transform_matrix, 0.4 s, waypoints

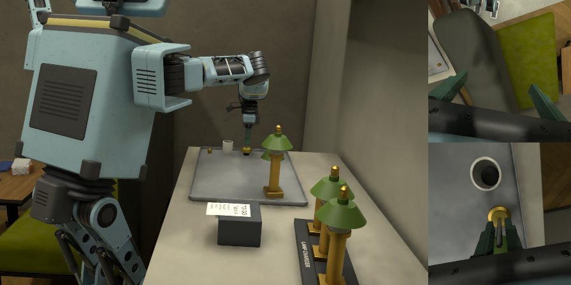R 602 -226 886, -1 0 -100, 87 50 -1, 19. L 353 249 1213, 0 0 -100, 0 100 0, 110. Base. Camera -955 -1035 1382, 81 51 -28, 54 -84 4
right matrix: -0.500 0.866 -0.006 0.602 0.866 0.500 -0.002 -0.226 0.001 -0.006 -1.000 0.886; gripper: 0.019
left matrix: -1.000 0.000 0.000 0.353 0.000 1.000 0.000 0.249 0.000 0.000 -1.000 1.213; gripper: 0.110
base: 0.000 0.000 0.000

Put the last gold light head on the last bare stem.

right matrix: -0.508 0.862 0.005 0.602 0.862 0.508 0.000 -0.227 -0.002 0.005 -1.000 0.872
left matrix: -1.000 0.000 0.000 0.354 0.000 1.000 0.000 0.249 0.000 0.000 -1.000 1.213
